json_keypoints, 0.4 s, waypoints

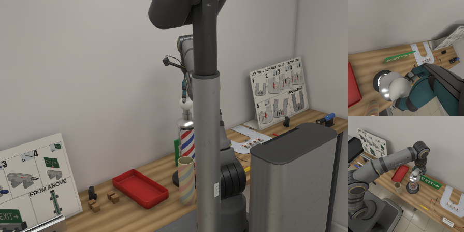R 458 -202 337, -22 44 -87, 38 -78 -49, 42, tips 11 11 104, 17 66 105, 4 65 105. Base. Camera -574 607 831, 75 -54 -39, -60 -80 -6
{"arm": {"points": [484.6, -254.6, 441.4, 446.6, -177.7, 352.0, 470.3, -226.3, 321.6], "thumb": [10.8, 10.7, 104.4], "index": [17.4, 65.7, 105.3], "middle": [3.9, 65.0, 105.5]}, "base": [0.0, 0.0, 0.000]}

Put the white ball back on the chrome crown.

{"arm": {"points": [420.2, -247.8, 442.4, 466.8, -183.8, 349.2, 442.5, -217.1, 326.1], "thumb": [18.9, 50.7, 90.4], "index": [16.9, 40.9, 98.3], "middle": [4.0, 48.9, 100.4]}, "base": [0.1, 0.1, 0.001]}
